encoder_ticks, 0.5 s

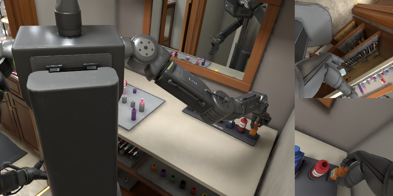R joints -42 46 59 57 48 -45 19, 75 -805 904, -1 2 -100, 20 -98 -2, 30, tips 13 18 104, 20 60 105, 6 61 105, -8 34 52, -18 32 47. L joints -54 7 2 96 107 -50 55, 146 114 815, 64 -73 22, -5 25 97, 81, tips 13 10 103, 18 -89 104, 3 -90 105, -11 -90 102, -24 -88 86. Torso joints 848. Base. Camera -620 -2 1621, 78 -28 -56, -28 -96 8
1570,2567,2721,2702,2593,1536,2264,30,13,18,104,20,60,105,6,61,105,-8,34,52,-18,32,47,1436,2128,2073,3145,3263,1484,2675,81,13,10,103,18,-89,104,3,-90,105,-11,-90,102,-24,-88,86,848,0,0,2048

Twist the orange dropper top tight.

1606,2613,2773,2515,2975,1512,1577,30,13,17,104,20,60,105,6,61,105,-8,34,55,-18,32,49,1436,2129,2074,3145,3263,1483,2675,81,13,10,103,18,-89,104,3,-90,105,-11,-90,102,-24,-88,86,848,0,0,2048
